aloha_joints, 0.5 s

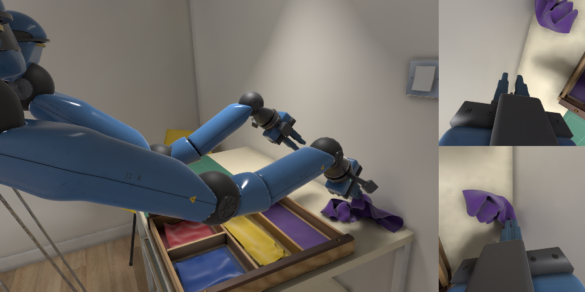R joints -10 51 47 3 -54 -94, 843 -66 879, 67 17 -72, 70 17 69, 2. L joints -5 44 77 2 -74 -85, 808 141 974, 71 -10 -69, -70 -4 -72, 18. Torso joints 572. Base. Camera 209 -612 1286, 37 88 -31, 91 -41 -7
[-0.091, 0.765, 1.336, 0.040, -1.295, -1.482, 0.20, -0.182, 0.883, 0.822, 0.051, -0.939, -1.646, 0.02, 0.572, 0.000, 0.000, 0.000]

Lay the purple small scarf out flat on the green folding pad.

[-0.091, 0.766, 1.336, 0.040, -1.296, -1.482, 0.20, -0.181, 0.881, 0.841, 0.050, -0.957, -1.645, 0.05, 0.572, 0.000, 0.000, 0.000]
